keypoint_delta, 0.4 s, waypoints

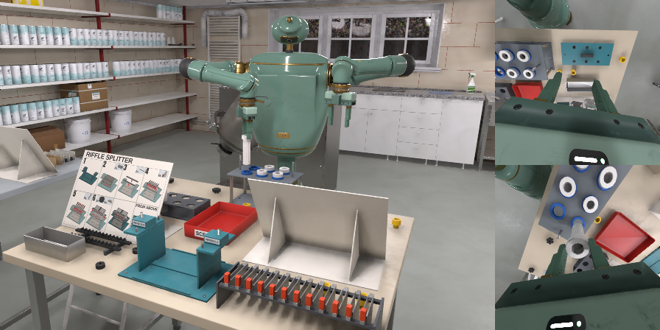R 1 356 1716, 0 100 0, 32 0 -95, 41. L 360 287 1631, 0 100 0, 79 0 -62, 58. Base. Camera 663, 0 27 96, 100 -1 0

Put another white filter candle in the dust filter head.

R502520500502500493498500504 L500500500 B500500500
